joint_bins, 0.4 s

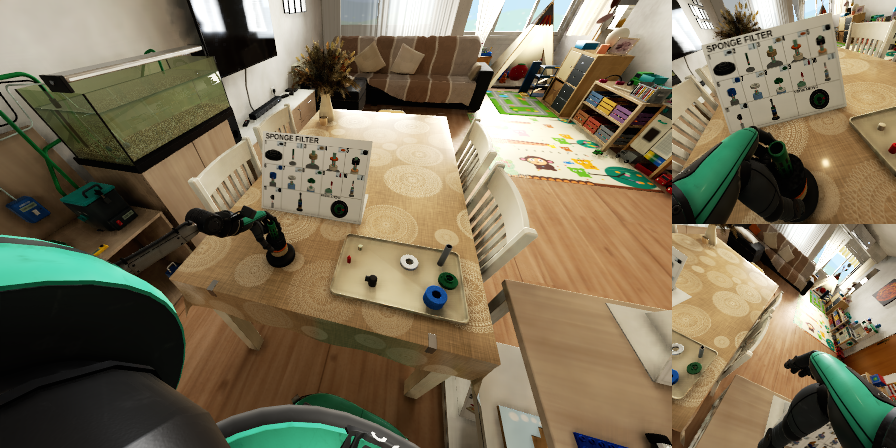R joints 8 111 18 112 101 -69 29, 444 -352 476, 0 0 -100, 100 0 0, 96, tips 15 -12 123, 21 106 124, 4 106 125, -13 107 122, -28 104 102. L joints -20 56 11 104 61 -40 29, 447 397 97, 14 -39 -91, -96 -29 -2, 47, tips 14 -4 124, 14 -89 125, 6 -44 68, -10 -41 59, -22 -42 54. Torso joints 315. Base. Head 23 42. Camera 102 33 613, 64 29 -71, 39 -92 -2

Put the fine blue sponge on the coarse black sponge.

128 128 128 128 128 128 128 255 128 128 128 128 128 128 128 128 128 128 128 128 128 128 128 124 131 135 133 130 123 131 130 128 128 128 128 128 128 128 128 132 128 129 129 128 129 131 128 128 128 128 128 128
